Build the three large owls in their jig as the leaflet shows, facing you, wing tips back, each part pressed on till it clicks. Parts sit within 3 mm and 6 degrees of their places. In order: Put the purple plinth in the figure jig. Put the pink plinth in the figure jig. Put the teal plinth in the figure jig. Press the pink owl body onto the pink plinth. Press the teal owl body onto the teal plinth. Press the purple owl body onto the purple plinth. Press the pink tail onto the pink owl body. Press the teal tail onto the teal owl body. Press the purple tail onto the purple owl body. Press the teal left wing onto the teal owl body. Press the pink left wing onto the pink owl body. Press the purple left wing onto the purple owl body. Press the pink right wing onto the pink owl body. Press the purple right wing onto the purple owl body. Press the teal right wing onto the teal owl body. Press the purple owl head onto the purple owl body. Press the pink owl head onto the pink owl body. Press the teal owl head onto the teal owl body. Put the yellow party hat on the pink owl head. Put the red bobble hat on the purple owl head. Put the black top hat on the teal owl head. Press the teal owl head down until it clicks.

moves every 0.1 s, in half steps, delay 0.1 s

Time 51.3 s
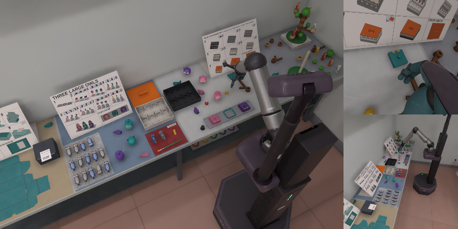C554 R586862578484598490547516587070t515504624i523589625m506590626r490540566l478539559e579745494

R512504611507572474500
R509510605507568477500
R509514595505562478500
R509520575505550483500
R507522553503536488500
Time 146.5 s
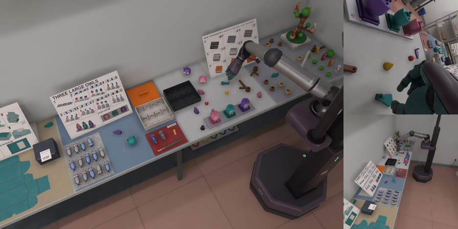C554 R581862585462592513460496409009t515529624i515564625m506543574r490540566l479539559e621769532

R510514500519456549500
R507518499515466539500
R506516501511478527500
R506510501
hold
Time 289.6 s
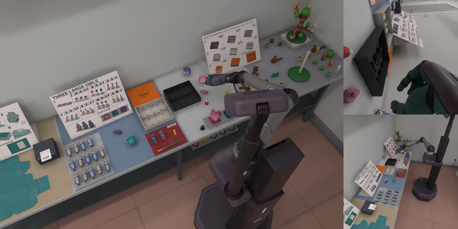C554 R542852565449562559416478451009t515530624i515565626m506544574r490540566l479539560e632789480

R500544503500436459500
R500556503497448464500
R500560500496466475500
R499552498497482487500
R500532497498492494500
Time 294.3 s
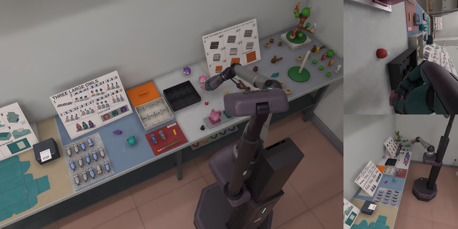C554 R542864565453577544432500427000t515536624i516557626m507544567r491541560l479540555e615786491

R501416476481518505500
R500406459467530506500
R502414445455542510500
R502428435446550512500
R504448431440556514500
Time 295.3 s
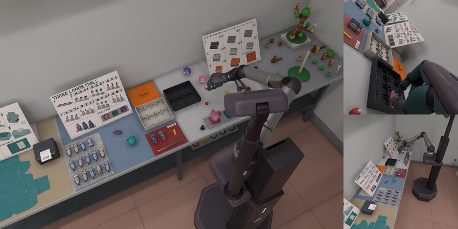C554 R543843543459590515409460490000t515536624i516557626m507544567r491541560l479540555e628765477

R507496428437556514500t501507498
R506500427437556514500t501506499m500500498r499501498l500501499
R507502428437558514500l500500499
R506504427437558514500
R507508425437558514500
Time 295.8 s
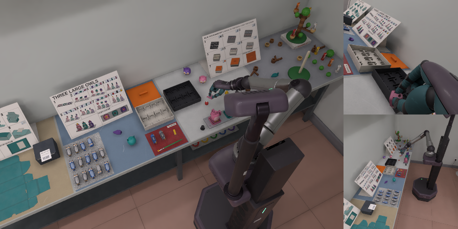C554 R544842528452587493420459544000t515536625i516557626m507544566r490542558l478541553e635759467

R507512425437558514500
R507516425437558514500e527486453
R508522427439556513500e528496458
R508538433444550514500e534520465
R505552442452542510500
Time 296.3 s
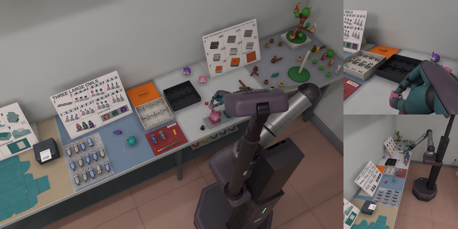C554 R546846512436574479453485587000t515536625i516557626m507544565r490542558l478541553e642756455

R502560460469528506500t501505498i500495498
R501558479t501504499i500496499m500500501r500500501l501500501
R501542492
Rt501505499m500500502r500500502
R499508498500500500500l500499501
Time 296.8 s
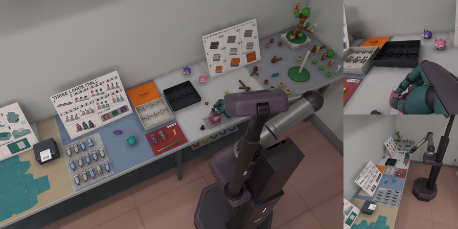C554 R546855507431568477465496594000t515536625i516557626m507544566r490542559l479541554e648766454

hold
hold
hold
R502502499501500502500
R503506498505498503500t501505498i501495498
R502508499i501494498
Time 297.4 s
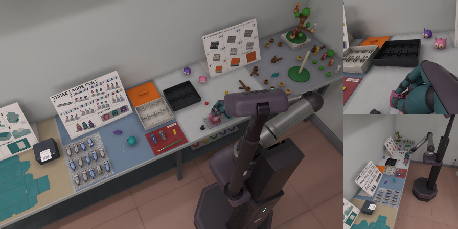C554 R546856507431568477465496594000t515536625i516557626m507544568r490542560l478540555e648768455

R499508498
R497506500501500502500r500500499
R497506500
hold
R499502498
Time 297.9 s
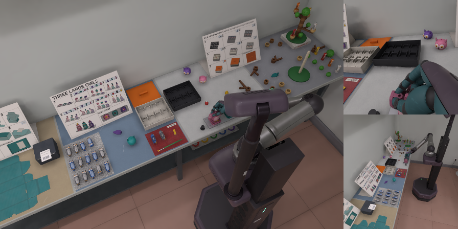C554 R546858507430567478465493593000t515535624i516557626m507544568r490542560l478540555e650772454

R499502498
hold
hold
hold
Rt500503499i500497499
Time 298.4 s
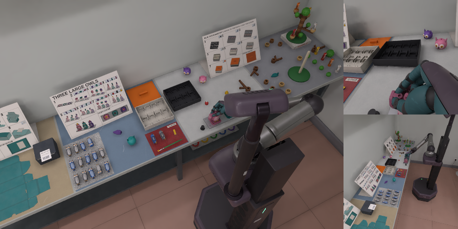C554 R546858507430567478465493593000t516536624i516557626m507544568r490542560l478540555e650772454

R499498498t499500500i500499500
Rt500498500i500502500
Rt500495500i500504500
hold
hold
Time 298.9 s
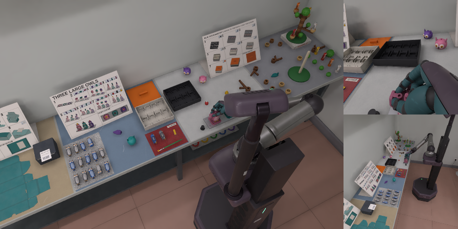C554 R546858507430568478464493593004t516533624i516559626m507544568r490542560l478540555e650772454

Rt499500500i499503500m500500502r500500502l500500501
Ri499502500m500499503l501499502
R499498498496500501500m500499504r500500503l501499504
R497496500490500503500m500499503l501499503
R496494501485498504500r500500502
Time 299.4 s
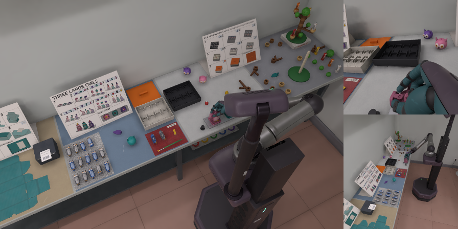C554 R546858507429567477465494593006t515532624i515562626m507543571r490542562l479539557e650772454

Rm499500502r500500502l500500501
hold
Rm500501502l500500501
Rr500499501
R500500497
Rr500499501
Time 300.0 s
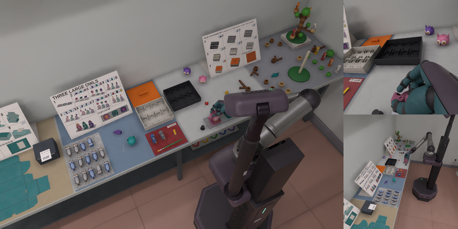C554 R545857507429564473464499593006t515532624i515563626m507544574r490540566l478539559e646767458

hold
R499500496
R499502496
hold
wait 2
Rl501501500
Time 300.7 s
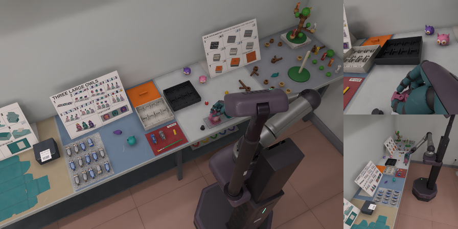C554 R545858507429565473464499593006t515532624i515563626m507544574r490540566l478539559e646767458

Rt500503500i501495499
R499500498500502500500t500504500i501493499
Rt500504500i501494500
R497500500t500504500i500496500
Rt500505500i500495500
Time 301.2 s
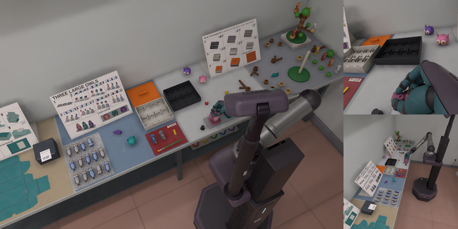C554 R545858507429565473464499593001t515534624i516557626m507544574r490540566l479539559e646768457

R497502500t500505500i501494500
R499504498t500503500i501495500
Rt500506498i501494498m500500499
R499506498t501512496i502490496m500500497r500500497l500500498
R499508498t502515494i502488494
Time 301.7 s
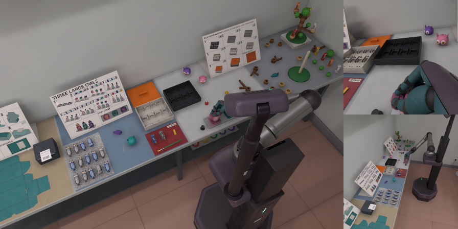C554 R545858507428565474464499593000t515535625i516554626m507544574r490540566l479539559e647768457

Rm500500497r500500497l500500497
Rt501513496m500500497r500500497
R498508497t500507498i501494497m500500497l501500498
Rt499506498m500500497r500500497l500500498
hold
hold
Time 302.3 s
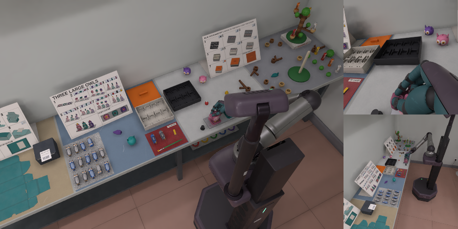C554 R545858507428565474464499593000t516535625i517554625m507544567r490540560l478540554e647769457

hold
R499504496t499505499i500496499r500501500
R499502496t500501500i500499500r500500501
R499498496t500498500i500502500r500500501
R498494497t500496500i500504500r500499500
Rt500495500i500504500
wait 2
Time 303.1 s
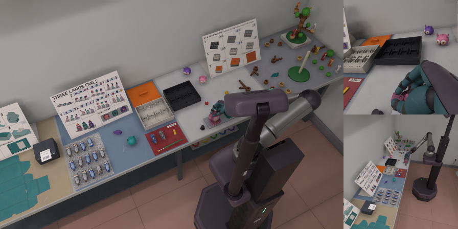C554 R545857507429565473464499593003t516532625i517557625m507544567r490540560l478540554e646768457

Rt500501500i499502500m500500502r500500502l500500502
Ri499503500r500501503l500500503
Ri499503500m500501503r500501503
Ri499502500m500500502r500500502
Rt499500500m500500502r500500502l500500502
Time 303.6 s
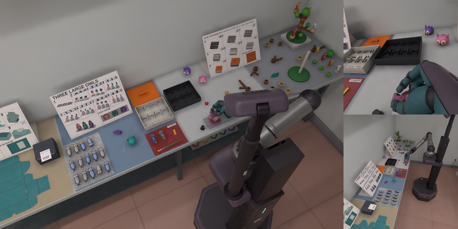C554 R545857507428565473465499593006t516531625i516561625m507544570r490541563l478540557e646768457

R500498500m500500502r500500502
Rm499500502r500500502
Rl501500501
Rm500500502
hold
Rm500500501
hold
R496486498t500498500i500502500
R493466498503498500500
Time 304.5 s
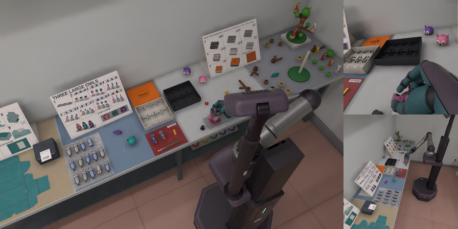C554 R545857507428565473465499593006t515531625i515562625m506544574r490540566l479539559e646767457

R471454495510490500500
R436458490524478499500
R399470486538466500500
R377480483548458500500
R367486483554456500500
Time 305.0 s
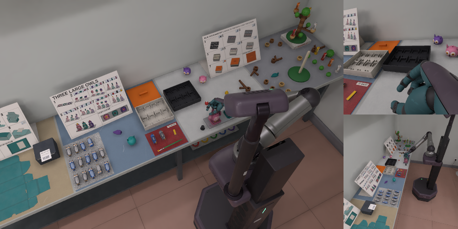C554 R537851506431568473456490589009t515529625i516563625m506544574r490540566l479539559e645767459

R363488481556454499500
R361490480556454499500
R362492477556454499500
R363494479556454499500
R362494477556454499500
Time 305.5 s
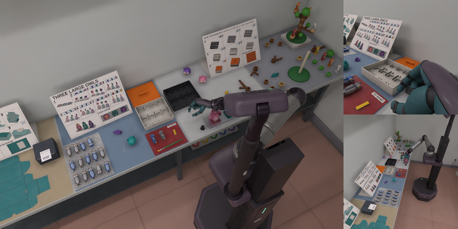C554 R510849503440577480430461560009t515529625i516563625m506544574r490541566l479539559e637783475

R363496479556454499500
R362496477554454500500
R362498477554454500500
R362498477554454500500e360492562
R363498479557454501500
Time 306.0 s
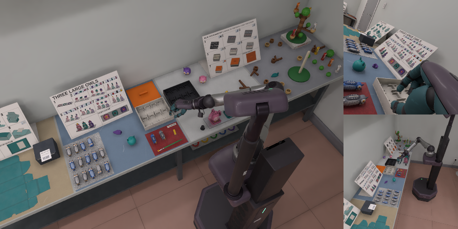C554 R479849499445583493417446512009t515529625i516563625m506544574r490541566l479539559e609788494

R365498477557454501500
R366500479557454501500
R365502477556454499500
R366506479556454499500
R365508477556454499500
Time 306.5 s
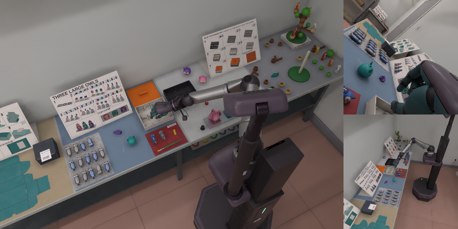C554 R454849496445583507420450468009t515529625i516563625m506544574r490540566l479539559e584784499

R367512478556454499500
R367514478556454499500
R369520479553454499500e339500462
R369526479554454500500
R375536481551456500500
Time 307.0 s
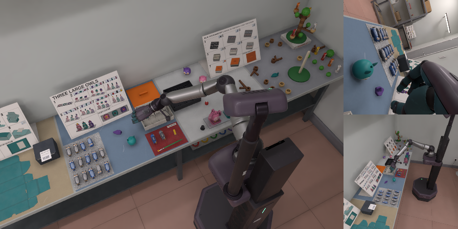C554 R426852492441579520437471428009t515529625i516563625m506544574r490540566l479539559e552781496

R385548481548460500500
R409556485540466499500
R437560489528476500500
R465548495517486499500
R486530498
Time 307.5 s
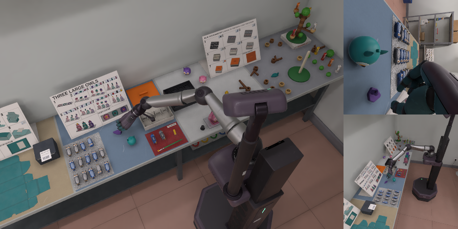C554 R403863489435571526461498408009t515529625i516563625m506544574r490540566l479539559e524792484

hold
hold
hold
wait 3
R504496499
hold
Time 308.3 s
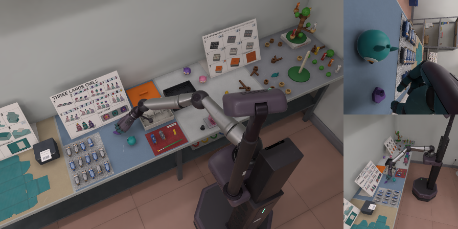C554 R402865489435571527462500407009t515529625i516563625m506544574r490540566l479539559e523793483

hold
hold
R503512500
R503528500500502503500
R503536500
R503532500
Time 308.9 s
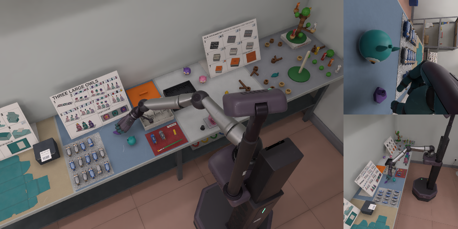C554 R402867489435571527462500408009t515529625i516563625m506544574r490540566l479539559e523794483

R503526500500500500500
R503522498
R503522498
R503520498
R502514499
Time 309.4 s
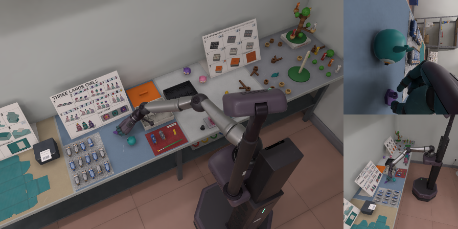C554 R402874489435571527461500408009t515529625i516563625m506544574r490540566l479539559e522800482

hold
hold
hold
hold
Rt500507499i500496500
hold
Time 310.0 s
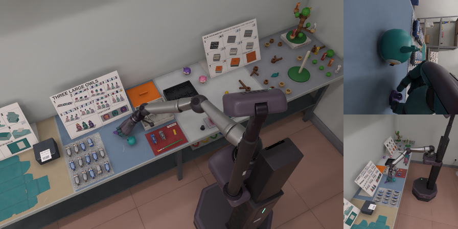C554 R402875489435571527462500408009t515530625i516563625m506544574r490540566l479539559e522801482

Rt500506500i500496500
Rt500504500i500496500
Rt500503500i500496500
Rt500501500i500499500
Rt501505498i501495498m500499499r500500499l500500499
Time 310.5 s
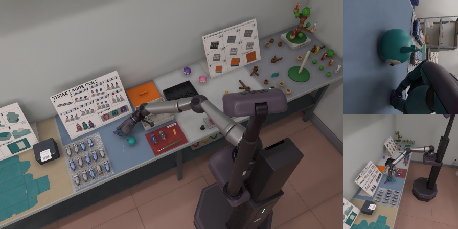C554 R402875489435571527462500408001t515536625i516559626m506544574r490540566l479539559e522801482

Rt501509497i501491497m500500497r500500497l500500497
Rt501511496i502489496
Rm500500497r500500497
R502496499t501511497i502488496m500500497r500500497l501501498
R502494499m500500497l501501498
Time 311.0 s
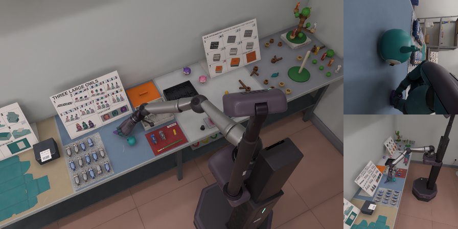C554 R402875489435571527461500408000t515537624i516558626m506544571r490540563l479540556e522801482

R502486499m500500497r500500497l501501498
R504478499t502511496i502489496m500500497r500500497l500500498
R504464499
R504452499m500500497r500501497l500500498
R502448499
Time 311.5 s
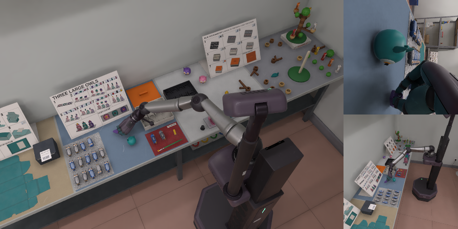C554 R402871489435571527462500408000t514537624i516558625m506544566r490541558l479540553e523797483

R502452499m500500497l500501498
R502462499
Rm500501498r499501499
hold
hold
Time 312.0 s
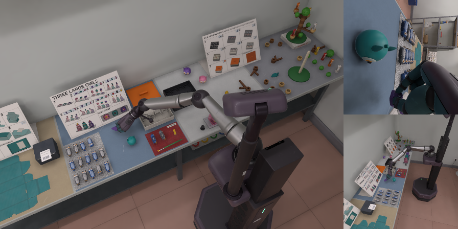C554 R402864489435571527461500408000t514537624i516558625m506545563r490542556l478541551e524792483

hold
R503478500t502510497i501491497r500501500
R503458500t502509497i501492497
R503434500t502508498
R503426498i501493498
R503430498t501507498m500499501
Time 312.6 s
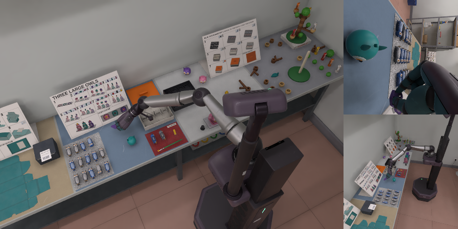C554 R402856490435571527461500408000t515537624i516558625m506545563r490543556l478541551e525787484

R503444498t501506498i501495498l500500501
R503464500t500503499i500496499m500499503r500499502l500500502
Rr500499503l501499502
R502492499m500500503l501499502
Rr500500502l501499502
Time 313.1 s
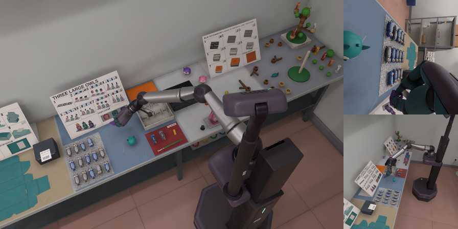C554 R402849489435571527461500408000t515537624i516558626m506544566r490542559l479541553e526782484

hold
hold
B500498500
B500494500
B500487500
B500479500
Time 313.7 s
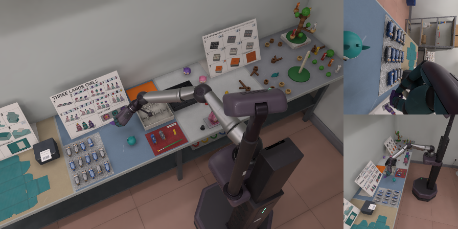C554 R402849490435571527461500408000t515537624i516558626m506544567r490542560l479540555e526782484

B500472500
B500465500
B500459500
B500454500
B499449500
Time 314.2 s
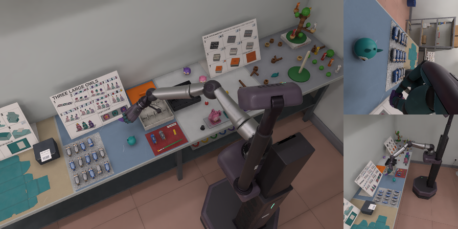C554 R419849497435571527461500408000t515537624i516558626m506544567r490542560l479540555e545782493

B499443500
B500438500
B500434500
B500431500
B499429500
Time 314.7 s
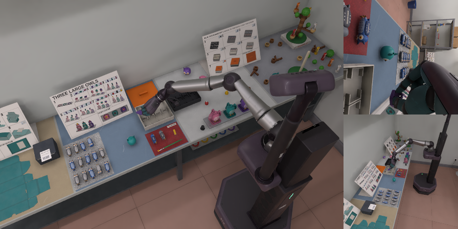C554 R447849511435571527461500408000t515537624i516558626m506544567r490542560l479540555e575782506

B499427500
B499425500
B500424500
B500424500
B500425500
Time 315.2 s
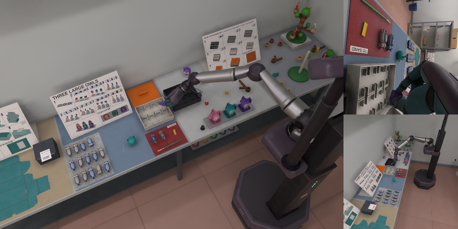C554 R479849525435571527461500408000t515537624i516558626m506544567r490542560l479540555e603782519

B499427500
B499429500
B500431500
B500434500
B500439500
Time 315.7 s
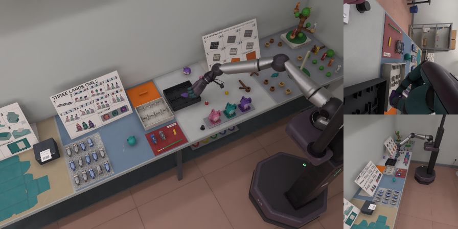C554 R517849542435571527462500408000t515537624i516558626m506544567r490542560l479540555e643782538

B499443500
B500448500
B500454500
Rt499503499i501495498m500499501 B500460499
B499466499
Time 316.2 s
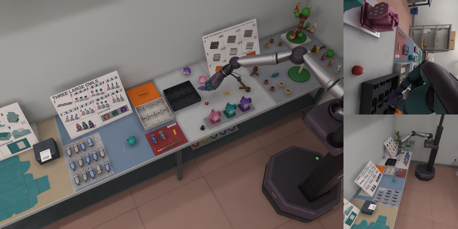C554 R540849553435571527462500408000t515537624i516558626m506544567r490542560l479540555e663782547

B499473500
B500480501
B500487500
B500493500
hold
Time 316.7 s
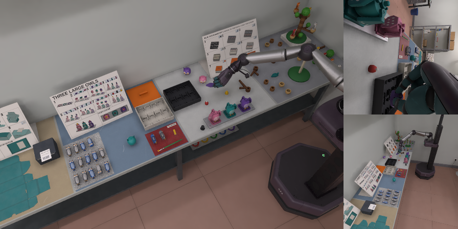C554 R552849559435571527461500408000t514536624i516557625m507543568r490542560l479540555e675782553

hold
Rt501505499i500497499
hold
hold
R509488493493510495500
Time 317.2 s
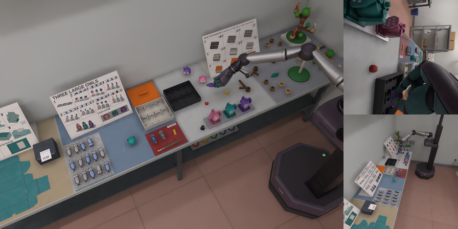C554 R552849559435571527461500408000t514536624i516558625m507543568r490542560l479540555e676782553

R517482486488522489500
R529476475479540483500
R539478469473554478500
R547482463470566478500
R551486462467574481500
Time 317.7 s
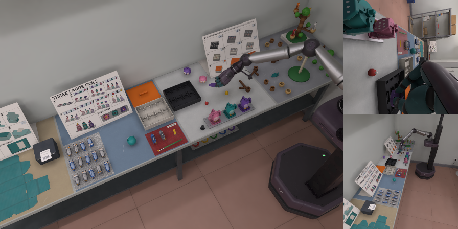C554 R557846555449580531442494419000t514537624i516558625m507543568r490542560l479540555e678767550

R553490460466578486500
R555492464465580492500t502504499i501495499
R555494466463580499500t502505499
R555494469463580504500t502506498i501494498m500501499r500500499l500500499
R555496469460578511500i501493498m500501498
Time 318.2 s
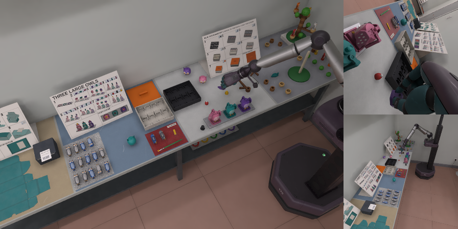C554 R567845548471590532410486458000t515537624i516558626m507543568r490542560l479540555e677750540

R555496469460576517500t501506498l500501499e516464482
R554498472458574521500r500500499e529486510
R553500473455572523500e535502531
R550500473452568526500e538518544
R550502473450564530500e540528553
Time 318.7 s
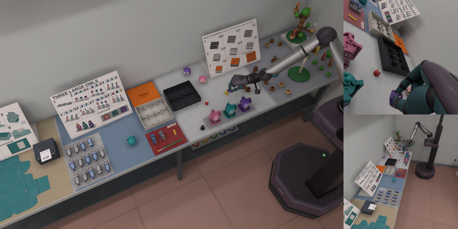C554 R579845541473595516407470521000t515537624i516558626m507544566r490542559l478541553e683743539

R548502474446562532500e542540559
R548504474444560532500e541550562
R547504475441558532500
R547506478439556533500
R547510478438554531500t501505499i501495498
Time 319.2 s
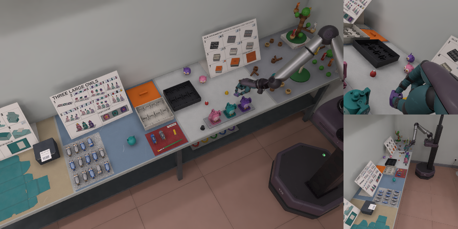C554 R587846536457590497430469565000t515537624i516558626m507544566r490542559l478541553e690750549

R544514478436550533500
R541522478438546529500
R536532481444540526500t501506498
R526542487462526517500
R515548493479514509500t501504499i500496499e510574525
